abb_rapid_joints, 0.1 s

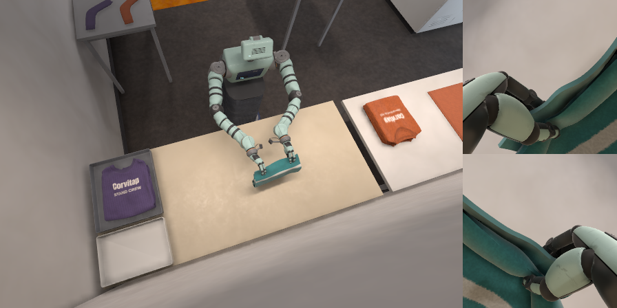R joints 102 40 -67 50 0 -28 99, 884 -132 220, 84 12 -54, 53 8 84, 11, tips 14 29 103, 18 53 105, 3 52 104. L joints 102 26 -60 52 4 -59 100, 855 49 220, 84 6 -54, -53 -4 -84, 7, tips 13 -24 106, 20 -43 105, 3 -43 105. Torso joints 110. Base. Camera 1151 -416 1430, -33 11 -94, 24 97 3
T_ROB_R: MoveAbsJ [101.7,39.8,-66.9,50.3,-0.4,-27.5,98.8], vmax, fine, tool0;
T_ROB_R: g_MoveTo 10.9;
T_ROB_R: Set_thumb [14.1,28.7,103.2];
T_ROB_R: Set_index [18.3,52.5,104.6];
T_ROB_R: Set_middle [3.2,51.9,103.6];
T_ROB_L: MoveAbsJ [102.2,25.9,-59.8,52.0,4.2,-58.6,100.0], vmax, fine, tool0;
T_ROB_L: g_MoveTo 6.5;
T_ROB_L: Set_thumb [12.9,-23.7,105.9];
T_ROB_L: Set_index [19.6,-42.5,105.5];
T_ROB_L: Set_middle [3.0,-43.1,105.1];
Set_torso [110.3];
Set_base [0.0,0.0,0.0];

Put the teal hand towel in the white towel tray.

T_ROB_R: g_MoveTo 0.0;
T_ROB_R: Set_thumb [14.5,41.2,98.9];
T_ROB_R: Set_index [17.7,43.4,101.7];
T_ROB_R: Set_middle [3.2,49.8,102.9];
T_ROB_L: MoveAbsJ [102.3,25.8,-59.8,51.9,4.4,-58.6,99.8], vmax, fine, tool0;
T_ROB_L: g_MoveTo 0.0;
T_ROB_L: Set_thumb [14.7,-47.6,97.8];
T_ROB_L: Set_index [16.5,-30.6,100.1];
T_ROB_L: Set_middle [3.9,-37.6,101.9];
Set_base [22.6,-60.6,-0.4];
